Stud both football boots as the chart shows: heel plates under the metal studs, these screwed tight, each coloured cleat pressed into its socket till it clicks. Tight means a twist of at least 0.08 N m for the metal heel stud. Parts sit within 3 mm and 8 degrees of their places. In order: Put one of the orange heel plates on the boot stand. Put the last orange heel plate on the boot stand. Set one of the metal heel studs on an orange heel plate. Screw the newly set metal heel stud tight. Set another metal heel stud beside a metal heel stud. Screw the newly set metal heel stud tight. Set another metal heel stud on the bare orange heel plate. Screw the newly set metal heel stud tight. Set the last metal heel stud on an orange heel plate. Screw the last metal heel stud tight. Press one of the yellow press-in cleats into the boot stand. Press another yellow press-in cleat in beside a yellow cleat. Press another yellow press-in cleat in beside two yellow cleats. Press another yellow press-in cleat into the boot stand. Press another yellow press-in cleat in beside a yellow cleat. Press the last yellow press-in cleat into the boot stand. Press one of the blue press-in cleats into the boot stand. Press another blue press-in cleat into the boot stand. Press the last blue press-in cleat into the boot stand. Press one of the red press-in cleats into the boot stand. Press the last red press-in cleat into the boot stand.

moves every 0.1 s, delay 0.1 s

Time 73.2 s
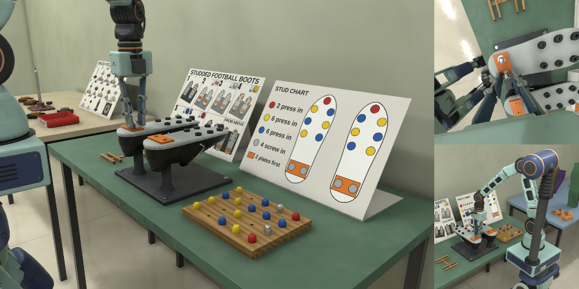C518 R443559496500600500562500579024e423429436

R500500500500445500500
R500500500500444500500
R500500500500445500500e515504492
R500500500500445500500
R500500500500445501500
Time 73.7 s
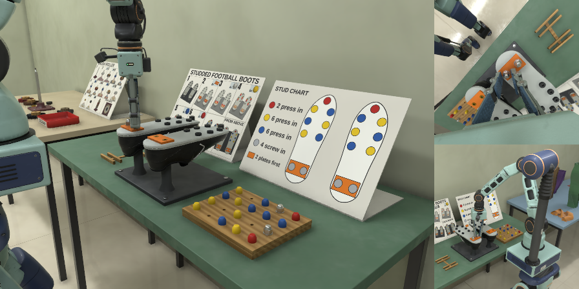C518 R443559497500600500463500593024e430430433

R500500500500445501500
R500501500501447500500
R500501499501464500500
R500500499500486500500
hold
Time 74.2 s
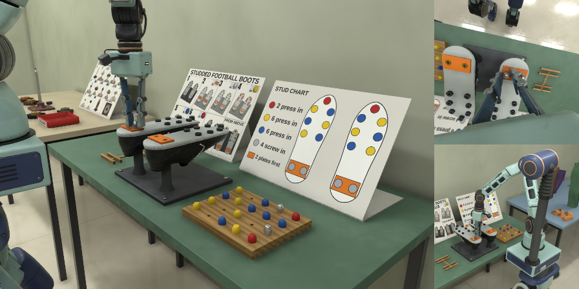C518 R443559496500600500406500533024e437433429

hold
R500500500500501500475
hold
R500500500500500500500
hold
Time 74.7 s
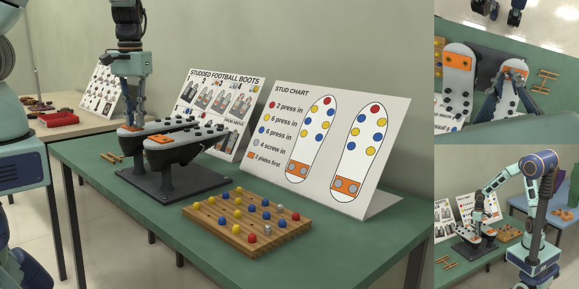C518 R443559496500600500406500533015e437432429

hold
hold
R500500500500501500500
R500500500500518500500
R500500500500540500500
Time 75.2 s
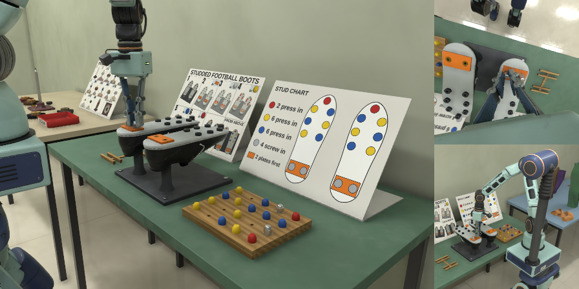C518 R443559496500600500407500537014e436432430

R500500500500552500500
R500500500500554500500
R500500501500553500500
R500500501499554500500
R500500501500554500500
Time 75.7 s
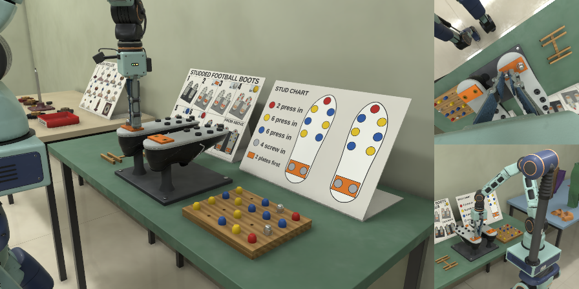C518 R443559496500600500469500595014e429430433

R500500501500555500500
R500500501500555500500
R500500501500553500500
R500500501500554500500
R500500501500554500500
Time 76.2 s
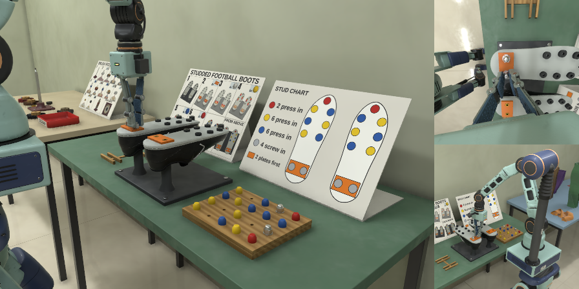C518 R443559496500600500565500576014e423429436

R500500501500554500500
R500500501500554500500
R500500501500554500500
R500499500500553500500
R500500500500553500500
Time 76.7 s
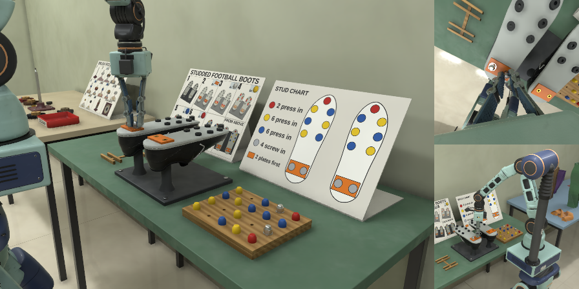C518 R443559496500600500596500472014e417428439

R500500501500553500500
R500500501500553500500
R500500500500554500500
R500500500500554500500
R500500500500554500500
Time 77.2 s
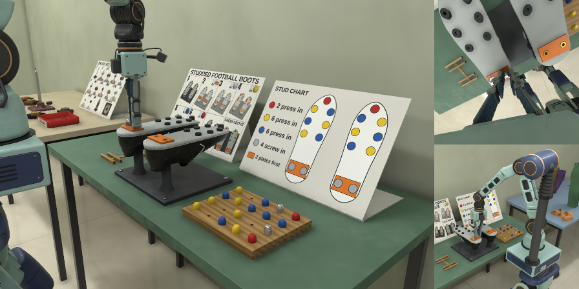C518 R443559496500600500526500403014e413428441

R501500500500554500500
R501500500500553500500
R501500500500554500500
R500500500500553500500
R500500501500554500500
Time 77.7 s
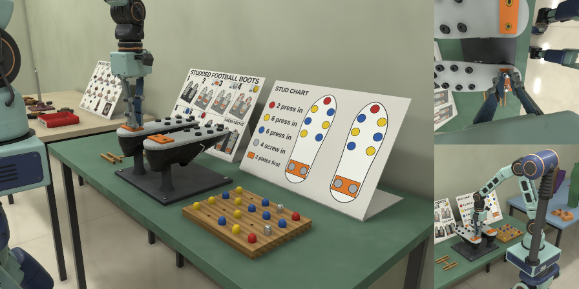C518 R443559496499600500431500428014e410428443

R500500501500554500500
R500500501500554500500
R500500501500553500500
R500500501500541500500
R500500501500526500500
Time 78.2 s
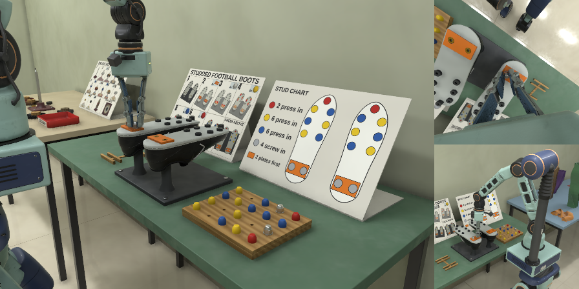C518 R443559496499600500401499512014e406428445

R500500501500517500500
R500500501500513500500
R500500501500512500500
R500499501500511500500
R500499501500507500500
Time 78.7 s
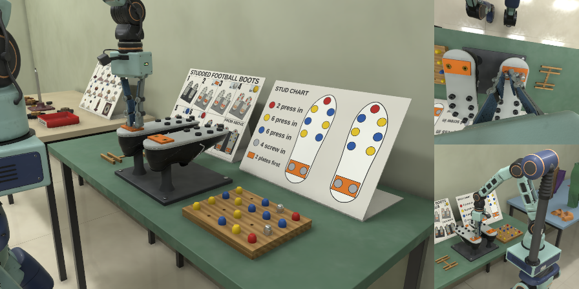C518 R443559496500600500413500549014e405428447

hold
hold
R500499501500499500514
R500499501500499500510
hold
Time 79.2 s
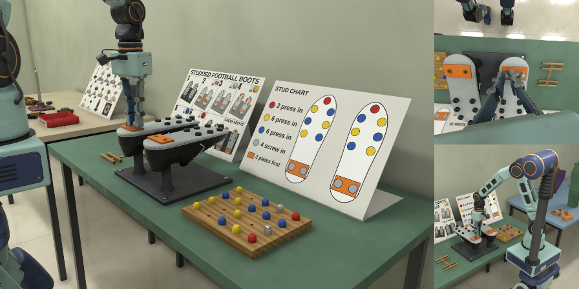C518 R443559497500600500415500552017e404428447

R500501499500500500500
R500501499500499500500
R500500499500482500500
R500500500500461500500
R500500500500451500500
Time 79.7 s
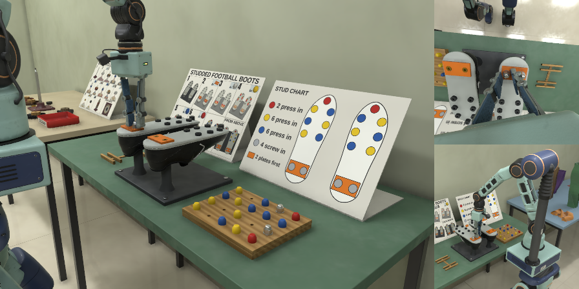C518 R443559497500600500409500542024e405428446

R500500500500450500500
R500500500501449500500
R500500500501449500500
R500500500500449500500
R500500500500449500500
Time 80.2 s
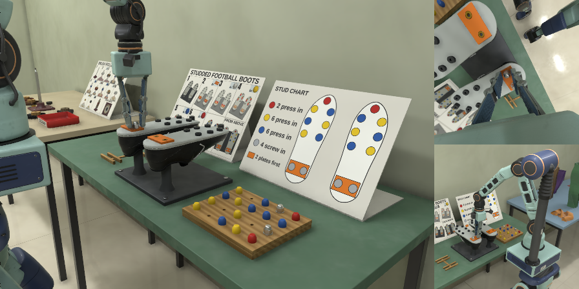C518 R443559497500600500413500450024e409428444

R500500500500450500500
R500500500500449500500
R500500501500448500500
R500500501500448500500
R500500500500448500500
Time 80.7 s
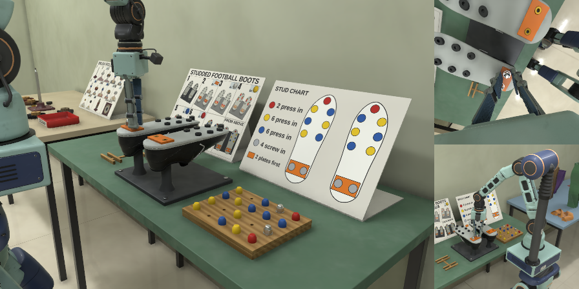C518 R443559497500600500503500400024e413428442

R500500499500449500500
R500500499500449500500
R500500500500450500500
R500500500500466500500
R500500500500487500500
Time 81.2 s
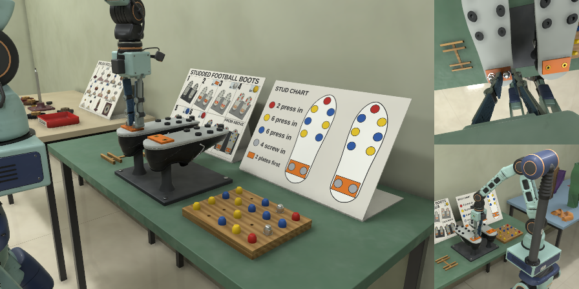C518 R443559497500600500579500438024e416428440

R500500500500498500500
hold
R500500500500500500475
hold
hold
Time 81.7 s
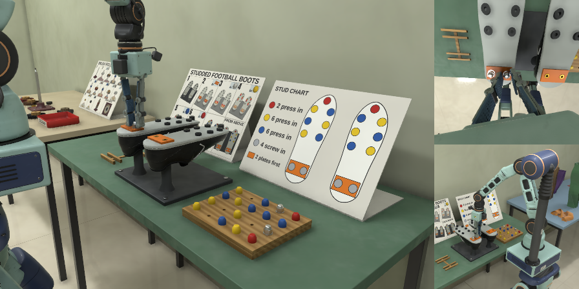C518 R443559497500600500586500448015e417428440

R500500500
hold
hold
R500500500500501500500
R500500500500507500500
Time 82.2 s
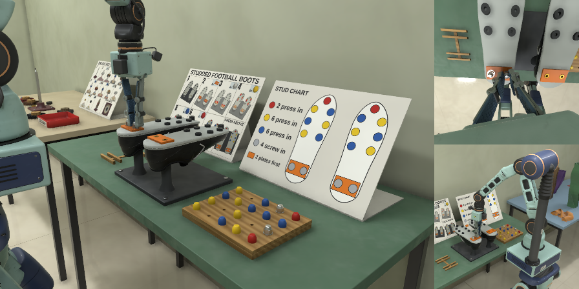C518 R443559497500600500585500448014e417428440

R500500500500514500500
R500500500500518500500
R500500500500518500500
R500500500500518500500
R500500500500519500500
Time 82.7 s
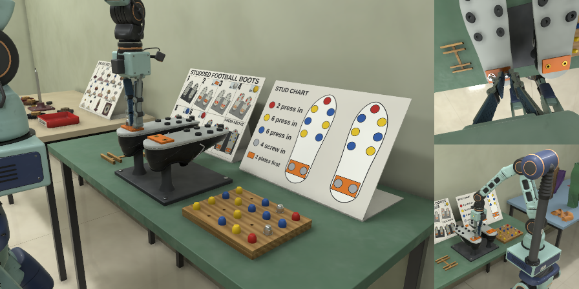C518 R443559497500600500565500424014e415428440

R500500500500519500500
R500500500500519500500
R500500500500518500500
R500500500500518500500
R500500500500519500500
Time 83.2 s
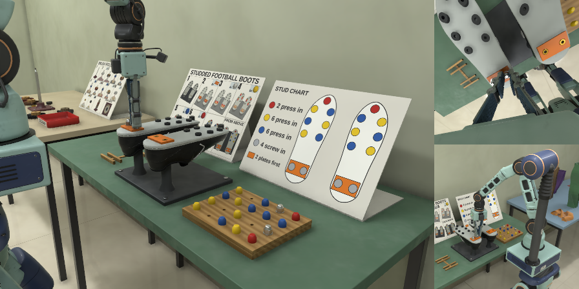C518 R443559496500600500534500406014e414428441

R500500500500519500500
R500500500500518500500
R500500500500518500500
R500500500500518500500
R500500500500518500500
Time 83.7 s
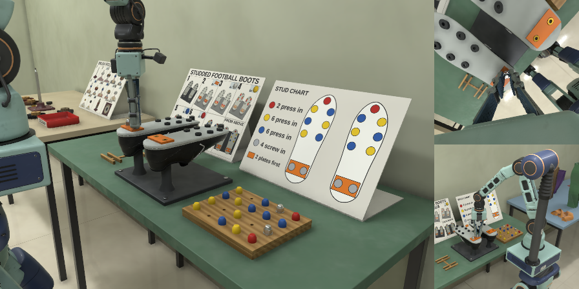C518 R443559496500600500502500400014e413428442

R500500501500518500500
R500500501500519500500
R500500501500519500500
R500500501500519500500
R500500501500518500500
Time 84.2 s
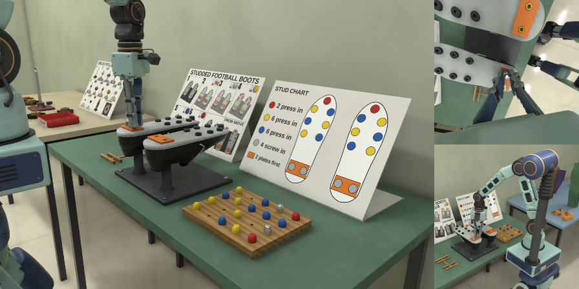C518 R443559496500600500467500406014e412428442

R500500500500518500500
R500500501500518500500
R500500501500518500500
R500500501501519500500
R500500501501518500500
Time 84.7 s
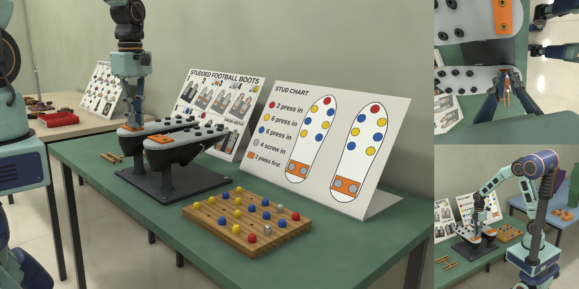C518 R443559496500600500436500423014e410428443

R500500501500518500500
R500499501500518500500
R500499501500519500500
R500499501500519500500
R500499501500518500500
